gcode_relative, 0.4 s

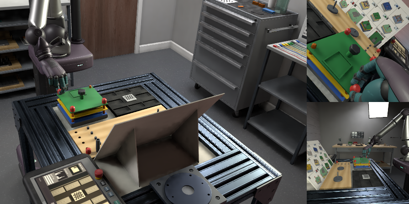R 451 -111 941, 5 1 -100, 96 29 5, 11, tips 16 33 125, 24 57 125, 7 60 125, -10 43 56, -22 41 51. Base. Camera 1597 -443 1643, -69 49 -53, 53 84 9

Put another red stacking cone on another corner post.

G91 G1 X-0.2 Y0.1 Z-2.6 A0.0 B0.0 C0.0 S0.0
